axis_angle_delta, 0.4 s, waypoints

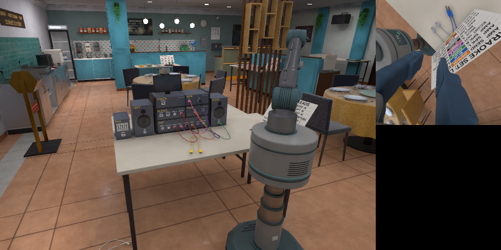R 489 -335 1233, -23 27 -94, 48 -80 -35, 30. Base. Camera -1018 755 1511, 91 -19 -36, -21 -98 -1

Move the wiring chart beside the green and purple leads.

position: -0.8 -11.7 -10.0; rotation: 0.35 0.04 -0.94 25.9
base: 0.0 0.0 0.0
